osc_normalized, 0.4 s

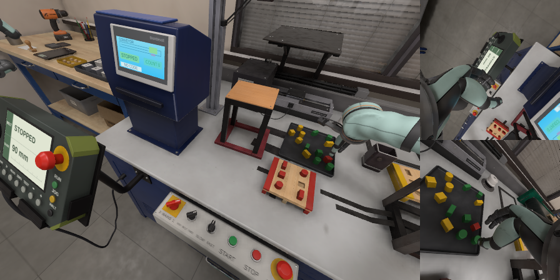R 483 -540 91, 2 1 -100, 37 -93 -1, 32, tips 12 17 105, 20 61 105, 5 61 106. L 486 201 420, 52 -59 -62, 41 -46 79, 30, tips 13 -18 104, 20 -61 105, 6 -61 105. Base. Head -12 32. Camera 193 -19 495, 70 -17 -69, -20 -98 4

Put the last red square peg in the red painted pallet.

[0.112, -0.178, -0.168, 0.002, 0.018, -0.584, 0.21, 0.000, 0.000, 0.000, 0.000, 0.000, 0.000, 0.000, 0.000, 0.000, 0.000, -0.002, 0.000, 0.000, 0.000, 0.000, 0.25, 0.000, 0.000, 0.000, 0.000, 0.000, 0.000, 0.000, 0.000, 0.000, 0.000, 0.000, 0.000, 0.000, 0.000]
